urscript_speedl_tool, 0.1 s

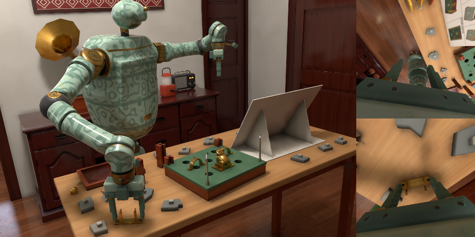R -186 531 790, 0 100 0, 100 0 -3, 74. L 196 233 1556, 0 100 0, -14 0 -99, 62. Base. Camera 555, -2 29 96, 100 6 0

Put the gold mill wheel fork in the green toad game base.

speedl(in_tool([-0.002, 0.003, -0.005, 0.00, 0.00, 0.00]), a=5) # right
rq_move(177) # right
speedl(in_tool([0.000, 0.000, 0.000, 0.00, 0.00, 0.00]), a=5) # left
rq_move(111) # left
set_base([0.000, 0.000, 0.00])
